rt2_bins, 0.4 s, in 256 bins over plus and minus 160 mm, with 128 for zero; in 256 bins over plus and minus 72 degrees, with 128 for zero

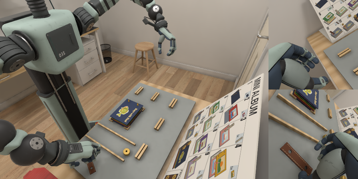R 429 -322 43, 0 0 -100, 59 81 0, 33, tips 13 7 95, 13 69 93, 5 36 63, -9 33 56. L 534 209 193, -7 -42 -91, -99 16 0, 30, tips 13 -18 104, 18 -61 105, 3 -61 105, -11 -61 102. Base. Camera 709 -464 534, -37 68 -63, 91 42 -8

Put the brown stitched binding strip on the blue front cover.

0 129 129 116 128 128 128 183 129 132 127 128 124 128 128 128 128 128 128 128 128 128 128 128 128 128 159 128 128 128 128 128 128 128 128 128 128 128 128 128 128 128
